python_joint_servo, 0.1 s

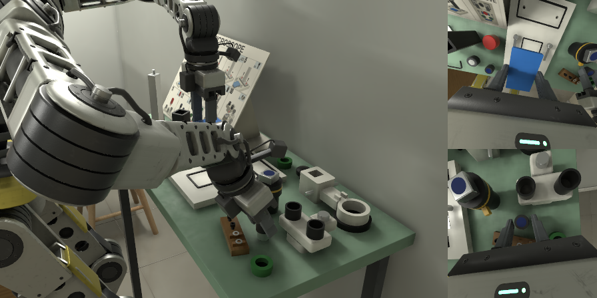R joints 35 83 -68 125 43 -46 48, 379 -321 36, 46 9 -88, 17 -98 0, 36. L joints 97 0 -101 91 -83 79 -85, 364 -81 145, 0 0 -100, 8 -100 0, 55. Torso joints 405. Base. Camera 78 -847 484, 36 82 -44, 92 -40 -1
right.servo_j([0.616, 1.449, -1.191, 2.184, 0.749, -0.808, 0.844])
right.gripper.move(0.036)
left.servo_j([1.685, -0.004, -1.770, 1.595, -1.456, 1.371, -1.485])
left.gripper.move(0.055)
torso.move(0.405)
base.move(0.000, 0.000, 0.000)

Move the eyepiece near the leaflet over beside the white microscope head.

right.servo_j([0.615, 1.476, -1.188, 2.212, 0.751, -0.808, 0.857])
left.servo_j([1.631, -0.047, -1.809, 1.533, -1.499, 1.333, -1.497])
left.gripper.move(0.045)
